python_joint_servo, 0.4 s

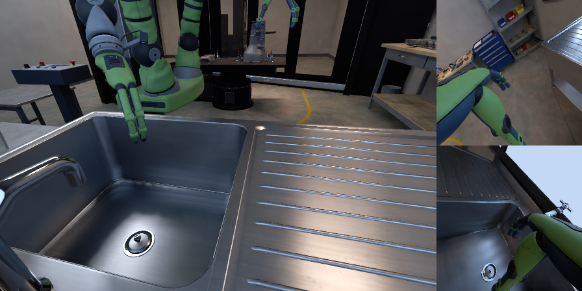R joints 123 -8 50 127 -110 -13 92, 264 -686 975, -2 0 -100, 64 -77 -1, 108, tips 15 -21 143, 23 102 144, 6 102 144. L joints -56 26 -14 96 -43 50 63, 555 -78 1165, 0 0 -100, -100 0 0, 118, tips 15 27 141, 23 -110 144, 6 -110 144. Torso joints 459. Camera 561 -1066 1164, -22 84 -49, 97 23 -3
right.servo_j([2.142, -0.139, 0.880, 2.219, -1.919, -0.225, 1.611])
right.gripper.move(0.108)
right.move_thumb(0.015, -0.021, 0.143)
right.move_index(0.023, 0.102, 0.144)
right.move_middle(0.006, 0.102, 0.144)
left.servo_j([-0.970, 0.455, -0.252, 1.679, -0.753, 0.871, 1.097])
left.gripper.move(0.118)
left.move_thumb(0.015, 0.027, 0.141)
left.move_index(0.023, -0.110, 0.144)
left.move_middle(0.006, -0.110, 0.144)
torso.move(0.459)

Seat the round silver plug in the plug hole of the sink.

right.servo_j([2.061, -0.241, 0.799, 2.215, -2.094, -0.298, 1.847])
right.gripper.move(0.116)
right.move_thumb(0.015, -0.026, 0.142)
right.move_index(0.023, 0.108, 0.144)
right.move_middle(0.006, 0.108, 0.144)
left.servo_j([-0.971, 0.456, -0.251, 1.678, -0.753, 0.872, 1.097])
